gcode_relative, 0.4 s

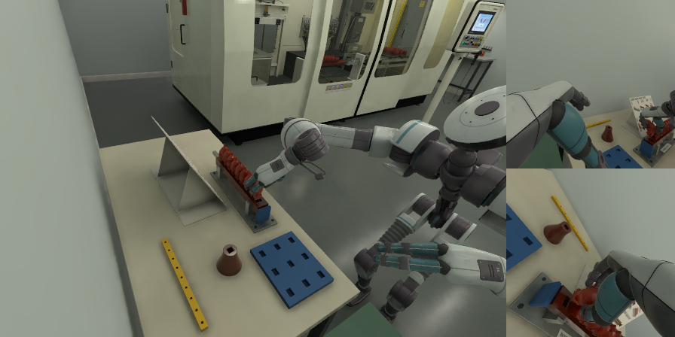R 733 -375 166, -3 -49 -87, 100 -6 0, 39, tips 22 28 153, 34 87 155, 9 87 154. L 711 103 321, 8 -76 -65, -89 24 -39, 119, tips 21 14 152, 30 -130 154, 6 -130 154. Base. Camera 1212 187 769, -50 -64 -58, -82 56 9

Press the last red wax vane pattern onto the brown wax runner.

T1 G91 G1 X-8.6 Y-0.4 Z-23.0 A0.5 B-0.2 C-0.3 S23.5
